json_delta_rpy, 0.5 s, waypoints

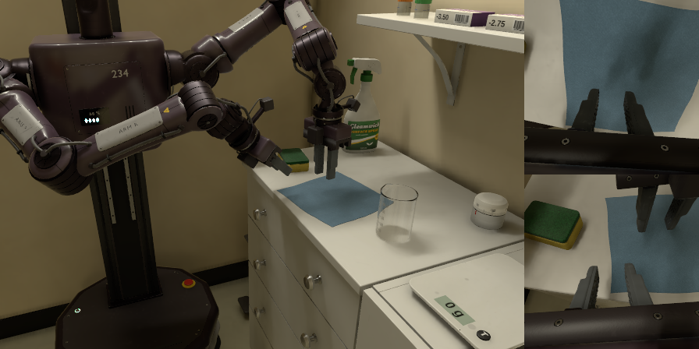R 324 358 862, -12 71 -69, 98 21 3, 31. L 374 447 858, 3 0 -100, 98 21 3, 30. Camera 1161 -31 1276, -84 34 -43, 38 93 0

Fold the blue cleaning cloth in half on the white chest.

{"right": {"position": {"x": 1.5, "y": 0.0, "z": -21.0}, "rotation": {"roll": 0.0, "pitch": -0.1, "yaw": 0.0}}, "left": {"position": {"x": -72.3, "y": 71.9, "z": -20.3}, "rotation": {"roll": 0.1, "pitch": -0.2, "yaw": 0.5}}}
